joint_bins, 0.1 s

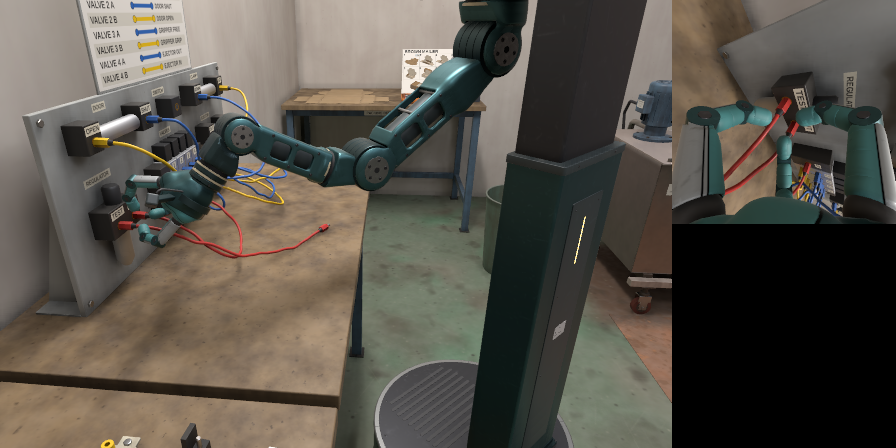R joints -77 48 70 3 -76 69, 313 664 957, 70 55 -46, 69 -36 63, 33, tips 0 -24 137, 21 12 136, -22 13 137. Torso joints 586. Base. Camera -510 860 1290, 72 -56 -42, -62 -78 -2

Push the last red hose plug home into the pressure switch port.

124 124 139 120 120 140 55 128 128 128 128 128 128 128 128 128 128 128 128 128
